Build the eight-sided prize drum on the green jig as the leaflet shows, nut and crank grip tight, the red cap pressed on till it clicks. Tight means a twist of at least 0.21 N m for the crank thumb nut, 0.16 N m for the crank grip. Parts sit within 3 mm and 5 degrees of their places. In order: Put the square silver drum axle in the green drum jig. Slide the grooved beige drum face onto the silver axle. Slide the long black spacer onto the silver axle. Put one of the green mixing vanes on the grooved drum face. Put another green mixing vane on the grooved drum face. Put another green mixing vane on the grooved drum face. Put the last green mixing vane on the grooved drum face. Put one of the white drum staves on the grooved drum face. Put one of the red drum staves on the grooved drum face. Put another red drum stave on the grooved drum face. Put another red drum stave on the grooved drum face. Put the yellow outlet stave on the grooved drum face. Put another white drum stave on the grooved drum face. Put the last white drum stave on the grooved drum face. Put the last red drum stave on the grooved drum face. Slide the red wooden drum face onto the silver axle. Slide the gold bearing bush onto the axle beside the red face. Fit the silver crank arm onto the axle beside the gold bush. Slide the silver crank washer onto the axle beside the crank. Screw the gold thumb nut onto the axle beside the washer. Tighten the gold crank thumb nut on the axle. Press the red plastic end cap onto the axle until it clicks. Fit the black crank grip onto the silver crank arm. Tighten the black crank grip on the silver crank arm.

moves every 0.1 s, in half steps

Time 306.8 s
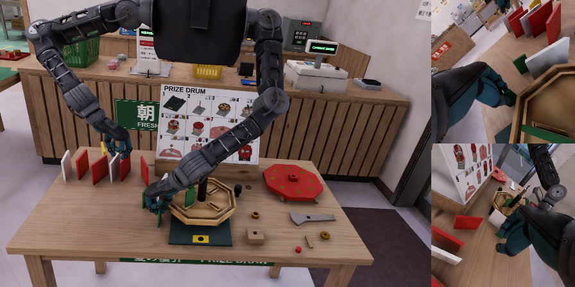C528 R429638473500600500599500490020t515530624i523564625m506564625r490540566e349559535 L472665437501600500600499490003t515463625i524444626m506446626r490460566e555587490

Lt500493497i499502499m500503498r500500499
Lt501486495i499504498m500505497r500500497
Lt501483494i499506497m500507496
Lt501485495r500500497
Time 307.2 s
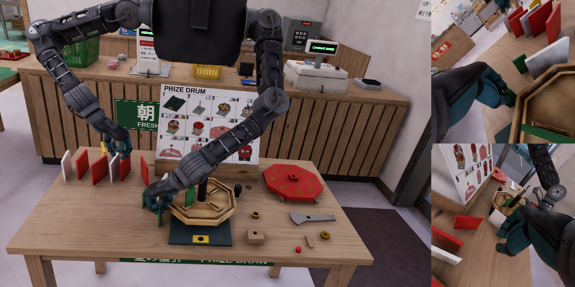C528 R429638473500600500599500490020t515530624i523564625m506564625r490540566e349559535 L472665437501600500600499490001t516461624i524444625m507445625r490460563e555587490

Lr500500497
Li498506498
Lr500500497
hold
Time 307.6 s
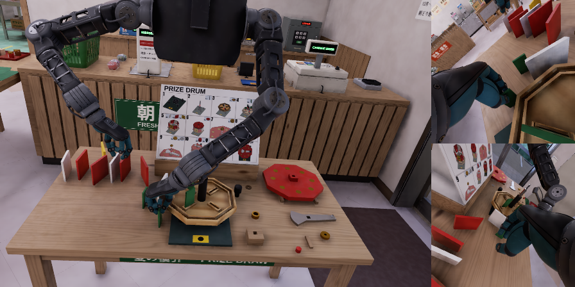C528 R429638473500600500599500490020t515530624i523564625m506564625r490540566e349559535 L472665437501600500600499490001t516461624i523444625m507445625r490460560e555587490

L500494500r500499497
L500482500
L509474489
L519472472500496500500r500499498
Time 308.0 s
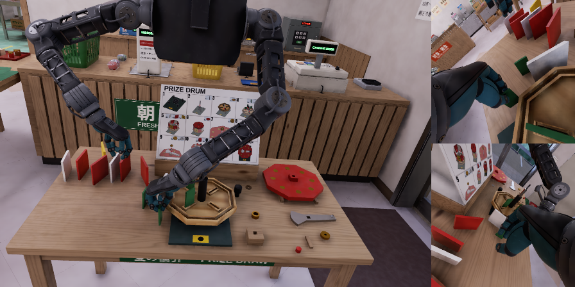C528 R429638473500600500599500490020t515530624i523564625m506564625r490540566e349559535 L473661436501600500600499490001t516461624i523444625m507445625r490459557e557586489

L536474451500484500500e521482487
L549474436499472502500e532482489
L564474431499464502500
L573472434499458502500
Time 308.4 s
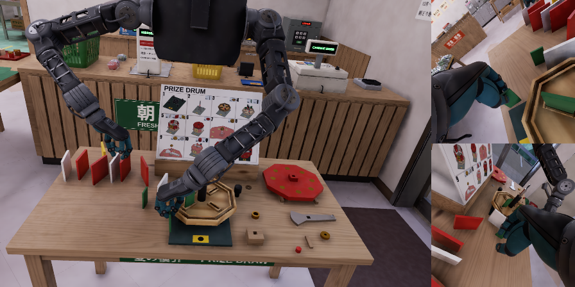C528 R429638473500600500599500490020t515530624i523564625m506564625r490540566e349559535 L483656423500600499599500511001t516461624i523444625m507445625r490458556e563583487

L582468448499456502500
L587462466499456502500
L587460491499456502500
L579464516500458500500
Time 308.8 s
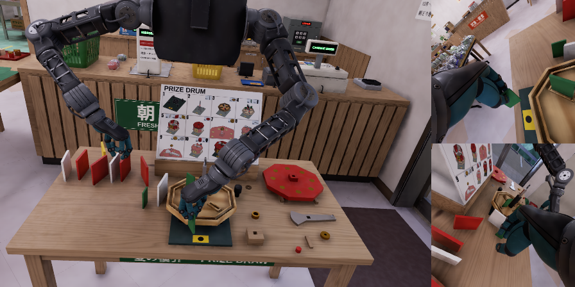C528 R429638473500600500599500490020t515530624i523564625m506564625r490540566e349559535 L499649417499600498593501537001t516461624i523444625m507445625r490458556e578580491

L567472540500462500500
L556478554499464502500
L547486567499466502500e576494561
L540492574501466503500
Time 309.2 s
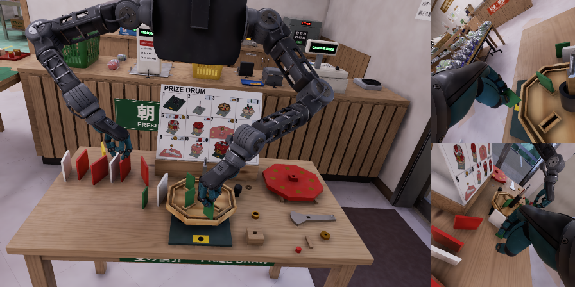C528 R429638473500600500599500490020t515530624i523564625m506564625r490540566e349559535 L512644430499600497578503562001t516461624i523444625m507445625r490458556e596579502

L531500578502472501500
L524508581500482500500
L516514572500492500500
L511516553
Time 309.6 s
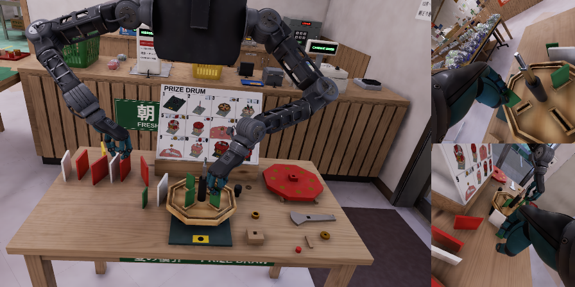C528 R429638473500600500599500490020t515530624i523564625m506564625r490540566e349559535 L516646445499600497571503571001t516461624i523444625m507445625r490458556e605580515

L504514528
hold
hold
hold
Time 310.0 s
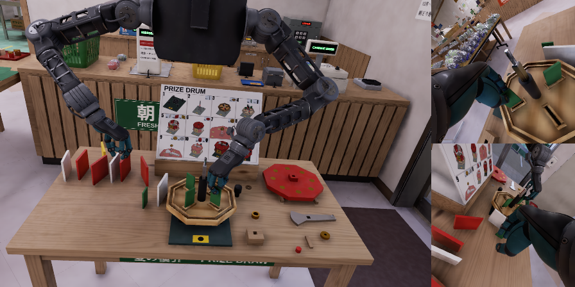C528 R429638473500600500599500490020t515530624i523564625m506564625r490540566e350559535 L516647447499600497571503571001t516461624i523444625m507445625r490458556e606580517

L500500500502504501500
L502502501502506501500
L503502499502506501500
L503502499503506502500
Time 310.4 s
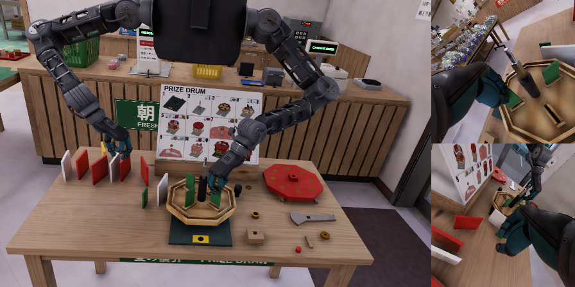C528 R429638473500600500599500490020t515530624i523564625m506564625r490540566e350559535 L516647447498600498573503568001t516461624i523444625m507445625r490458556e606579517

hold
hold
hold
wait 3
L499502502
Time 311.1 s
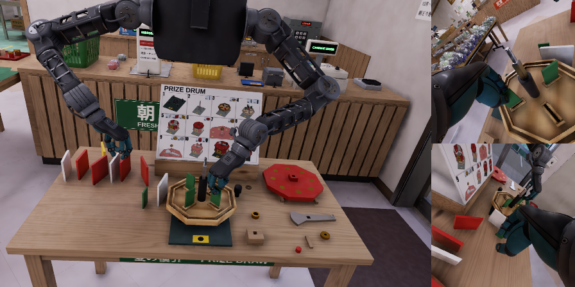C528 R429638473500600500599500490020t515530624i523564625m506564625r490540566e349559535 L517647447497600499574503567001t516461624i523444625m507445625r490458556e606579516

hold
hold
hold
L500506500497500501500
L500512500495498501500
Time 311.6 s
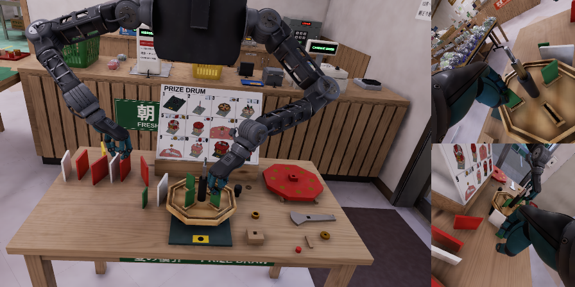C528 R429638473500600500599500490020t515530624i523564625m506564625r490540566e349559535 L516648447497600499574503567001t516461624i523444625m507445625r490458556e606579516

L500516500496498500500
L500516500
L500514500
L500512500
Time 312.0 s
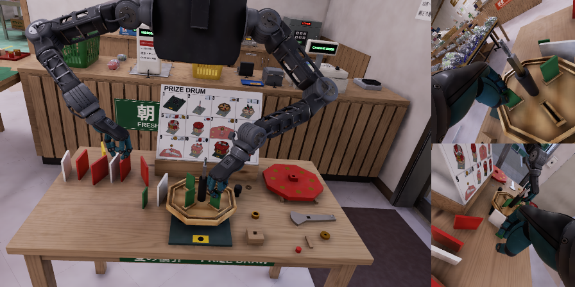C528 R429638473500600500599500490020t515530624i523564625m506564625r490540566e350559535 L516651447497600497573504568001t516461624i523444625m507445625r490458556e606581517

L500506500
hold
hold
R500490496t500499500m500501500
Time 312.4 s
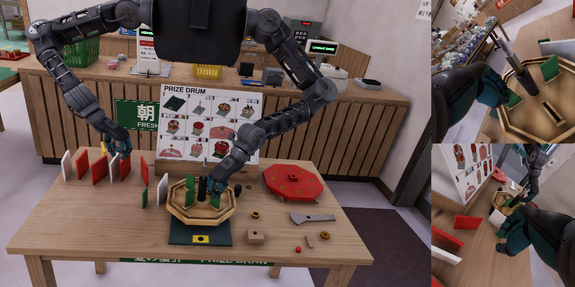C528 R429638473500600500599500490020t515530624i523564625m506564625r490540566e350559535 L516652447497600497573505568001t516461624i523444625m507445625r490458556e605581517

R501480487500502500500 L500502500
R502476462500512500500
R503480437500524500500
R503486411500534500500
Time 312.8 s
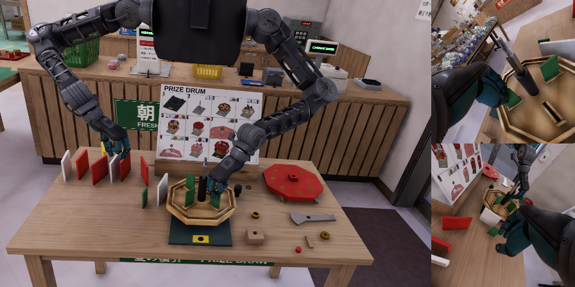C528 R430633464500600500598500479021t515529624i523564625m506565625r490540566e351562534 L516652447497600497573505568001t516461624i523444625m507445625r490458556e605581517

R504494398500540500500
R506500392500542500500
R505504396500542500500
R503508404497536501500
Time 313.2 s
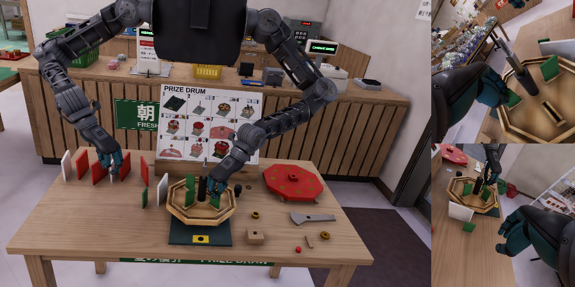C528 R431633445501600501589500455021t515529624i523564625m506565625r490540566e358574527 L516652447497600497573504568001t516461624i523444625m507445625r490458556e605581517

R503516420497526501500 Lt502487496r500499500
R503522448499514502500
R501522475
R500516493
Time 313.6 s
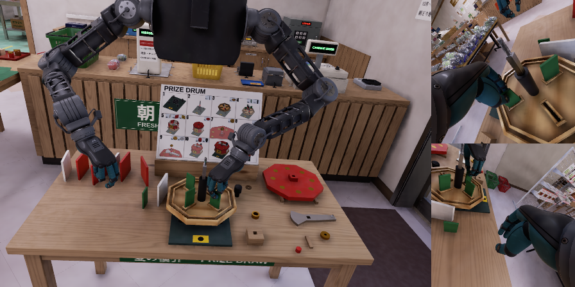C528 R431637433500600501583500444021t515529624i523564625m506565625r490540566e364580521 L516652447497600497573504568001t516461624i523444625m507445625r490457556e605581517

hold
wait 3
Lt500493498i500503499m499504499
Lt500499500i500501500m500501500
Lt500502500i500498500m500498500
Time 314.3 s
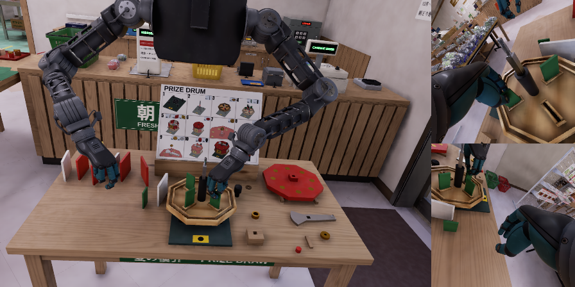C528 R431638433500600500583500444021t515529624i523564625m506565625r490540566e365580521 L516652447497600497573505568003t516462625i524443626m507445626r490457556e605581517

R500500500 Lt500504500i500496500m500496500
Lt500509499i500491499m500490499r500501502
Li500492500r500502506
Lt499505500i500496500m500495500r500503507
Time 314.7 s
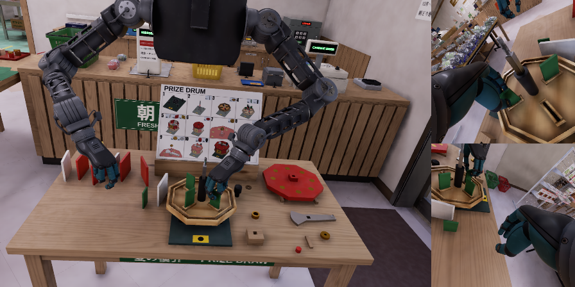C528 R431638433500600500583500444021t515529624i523564625m506565625r490540566e365580521 L517652447497600497573504568018t516469624i524436625m507437625r490458558e605581517

Lr500502506
L500490500t499497500r500500505
L500476500t500491498i500502499m499503499r500500502
L496456495500502500500t500497499i500501500m499501500r500500502
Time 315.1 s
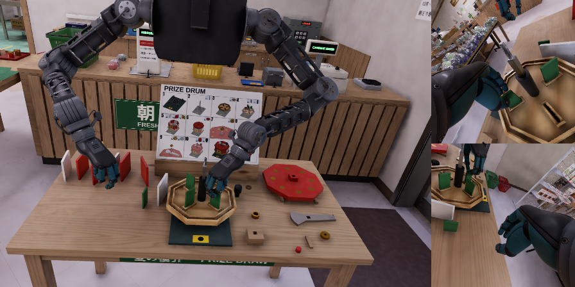C528 R431638433500600500583500444021t515529624i523564625m506565625r490540566e365580521 L516649447497600497573504568014t515466624i524436625m506437625r490460565e606580517

L487434490498504499500t501494498i500503499m500503499r500500499
L463428483497514498500t501491497i499505499m500504498r500500497
L433442477496528495500t501490497m500505498
L404466478495538492500i499503499r500500497
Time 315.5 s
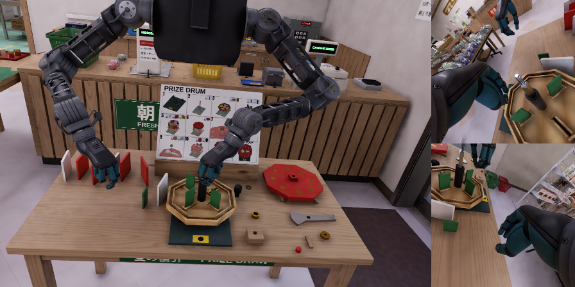C528 R432638433500600500583500444021t515529624i523564625m506565625r490540566e365580521 L507637444499600494582504557001t516457621i523441624m506441623r490460563e604578511

L388484485492544493500t499508503i501496501m500497502r500500503e427504420
L382500500492546493500t499513504i501497502
L383508510490546494500
L385514523490546494500
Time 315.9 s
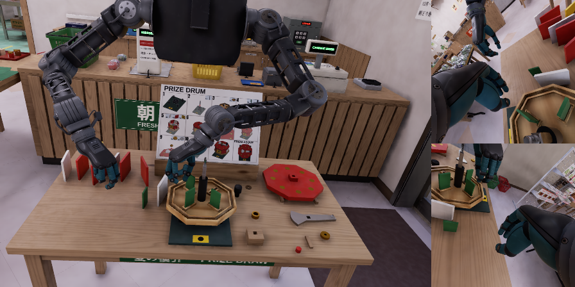C528 R432638433500600500583500444021t515529624i523564625m506565625r490540566e365581521 L487636443502599489595502532014t515467624i524438625m506438625r490460566e588580496

L388520532490546497500
L394528542490546497500
L400536552489544498500
L415548557489540498500
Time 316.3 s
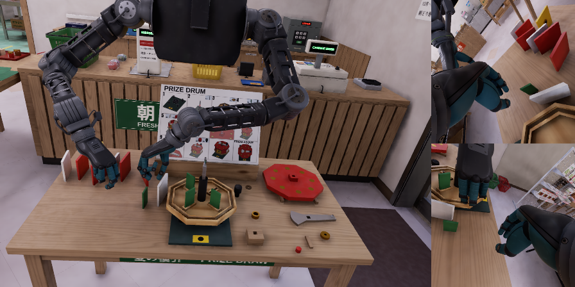C528 R431638433500600500583500444021t515529624i523564625m506565625r490540566e365581521 L465642450500598482600500500016t515469624i524438626m506438625r490460566e571582489

L435562555493530500500
L461564539496518500500
L481554524
L495534509
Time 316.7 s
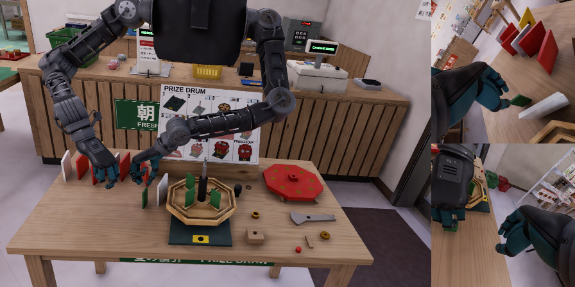C528 R431638433500600500583500444021t515529624i523564625m506565625r490540566e365581521 L455655459498598479599499485016t515469624i524438626m506438625r490460566e562586491

L501516503
hold
hold
hold
L501510498
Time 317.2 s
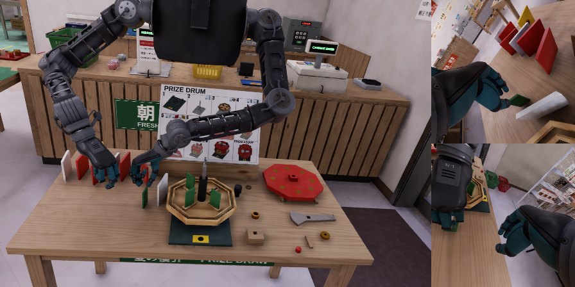C528 R431638433500600500583500444021t515529624i523564625m506565625r490540566e365581521 L455656459498598479599499485016t515469624i524438626m506438625r490460566e562587491

L501522498
L500534500
L497536501
L499534502
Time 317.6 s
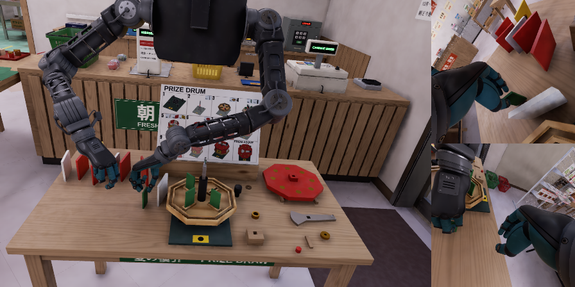C528 R431638433500600500583500444021t515529624i523564625m506565625r490540566e365581521 L455662458498598479599499485016t515469624i524438626m506438625r490460566e560589493

L500526500
L501516498
hold
L500500500
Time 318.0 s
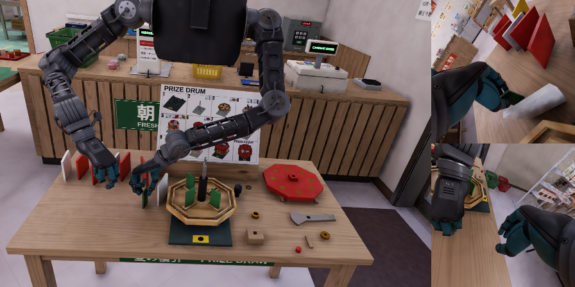C528 R431638433500600500583500444021t515529624i523564625m506565625r490540566e365581521 L455665458498598479599499485016t515469624i524438626m506438625r490460566e558590493

Lt500495500i500506500m500504500
hold
Lt500495500i500506500m500504500
Lt500495500i500506500m500504500
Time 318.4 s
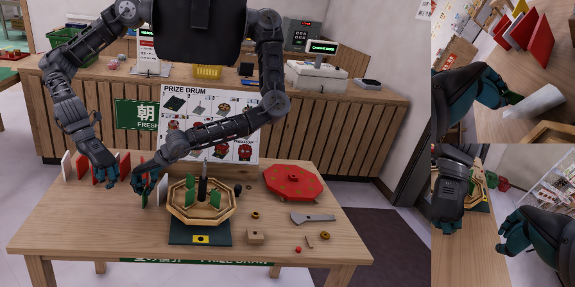C528 R431638433500600500583500444021t515529624i523564625m506565625r490540566e365581521 L455665458498598479599499485006t515464624i524444626m506442625r490460566e559590494

Lt500496500i500506500m500504500
Lt500499500i500504499m500505500
Lt500497499i499504499m500501500
Lt501490497i499505498m500502499r500500499
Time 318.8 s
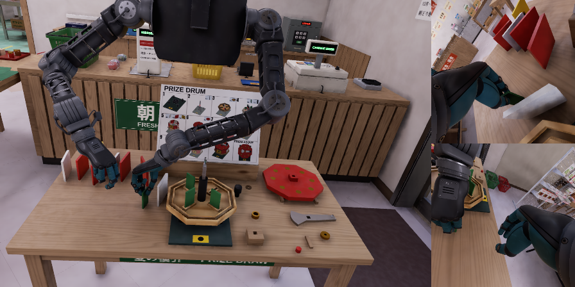C528 R431638433500600500583500444021t515529624i523564625m506565625r490540566e365581521 L455665458498598479599499485003t515464625i524447626m506445626r490460566e559590494

Lt502484494i498507497m500503497r500500497
Lt502483494i498508497m500505497
Lm499507497r500500497
Li497509497r500500497
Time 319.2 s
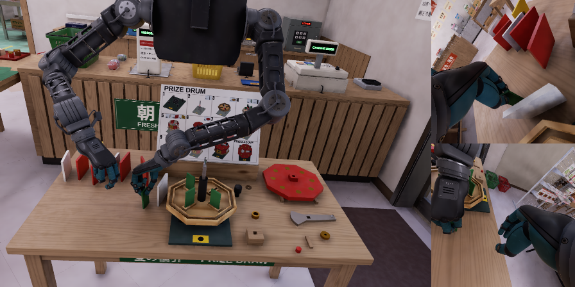C528 R431638433500600500583500444021t515529624i523564625m506565625r490540566e365581521 L455665458498598479599499485001t515462624i525447626m506444625r490460562e559590494

L500492500
L500480500r500500497
L502456504e519484488
L508430514r500499497
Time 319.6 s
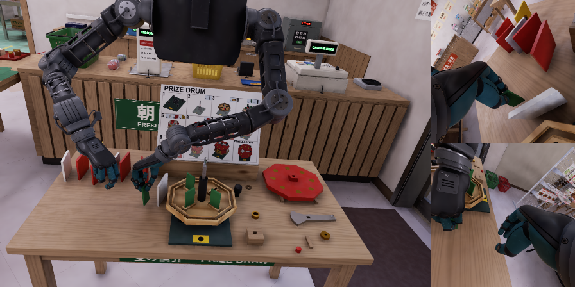C528 R431638433500600500583500444021t515529624i523564625m506565625r490540566e365581521 L455659459498598479599499485001t515462624i523447626m506445625r490460559e560589493

L519410523500504500500
L532404528502508501500
L544406533502512501500r500499499
L556412535502518504500
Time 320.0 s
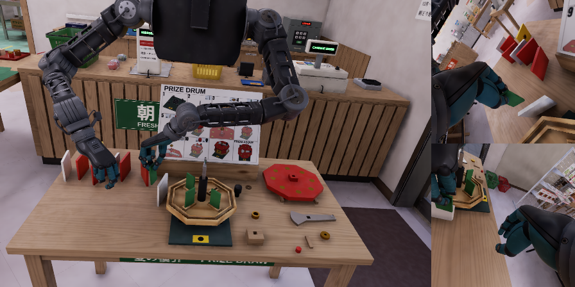C528 R431638433500600500583500444021t515529624i523564625m506565625r490540566e365581521 L462640465495598479598500480001t515462624i523447626m506445625r490458557e571583490

L570424539502520504500
L584440538503522502500r500499499
L594458537503522502500
L602478532503522502500
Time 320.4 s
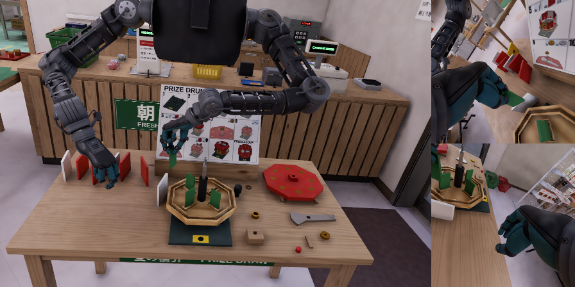C528 R431638433500600500583500444021t515529624i523564625m506565625r490540566e365581521 L479629473490598481594503465001t515462624i523447626m506445625r490457556e589575493

L609500524503520502500
L609522515503520502500
L605540504503520502500e565472547
L598552491503520502500
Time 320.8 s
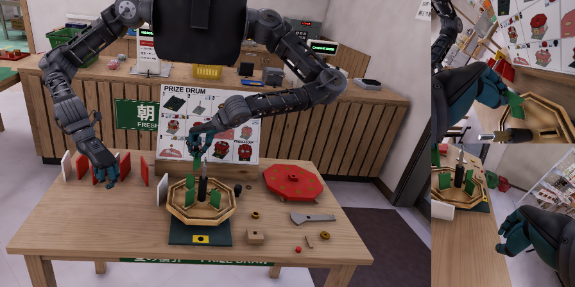C528 R431638433500600500583500444021t515529624i523564625m506565625r490540566e365581521 L500634476486598485588505452001t515462624i523447626m506445625r490457556e605569503

L587560479503516502500
L573566471
L553558469500504500500
L532542473
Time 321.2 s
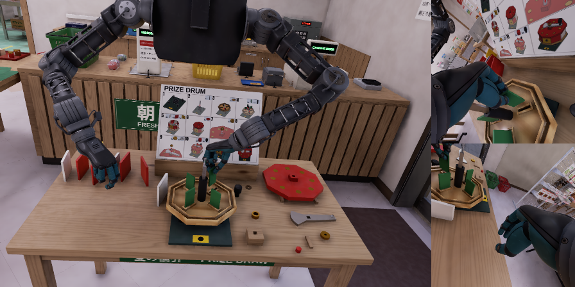C528 R431638433500600500583500444021t515529624i523564625m506565625r490540566e365580521 L514645471484598487585506447001t515462624i523447626m506445625r490457556e609569509

L516524481
hold
hold
L500500500
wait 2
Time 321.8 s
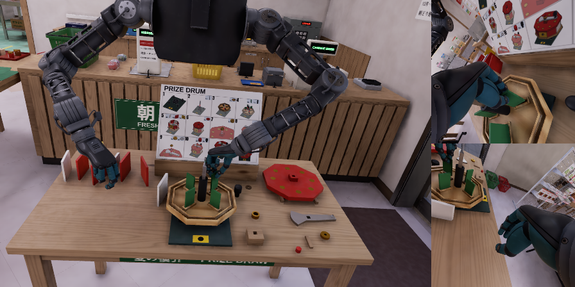C528 R431638433500600500583500444021t515529624i523564625m506565625r490540566e365580521 L515648469485598487585506447001t515462624i523447626m506445625r490457556e608570509

L500500500503502499500
L500500500504506500500
L499500497504508500500
L499502497503506502500
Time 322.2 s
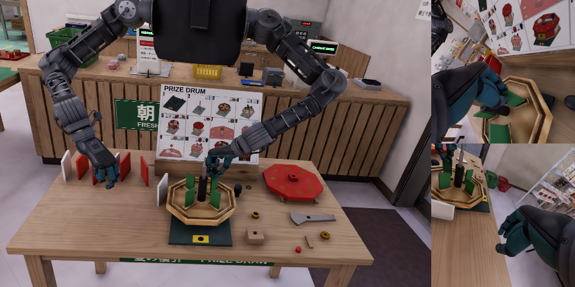C528 R431638433500600500583500444021t515529624i523564625m506565625r490540566e365580521 L515648469484598489583507444001t515462624i523447626m506445625r490457556e607571508

L500502500503504502500
Lt502486495i498510496m500507496
hold
hold
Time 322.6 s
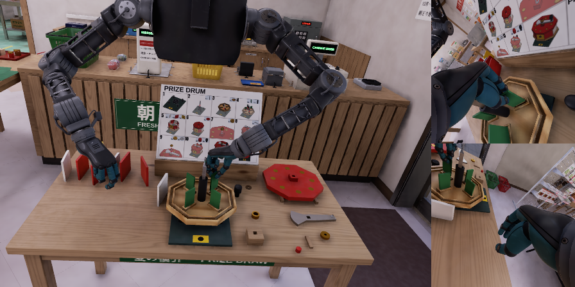C528 R431638433500600500583500444021t515529624i523564625m506565625r490540566e365580521 L515648469483598491582509443001t515462624i524447626m506445625r490457556e607571507

L500506500
L501512498501498503500
L500516500
L500516500501500503500
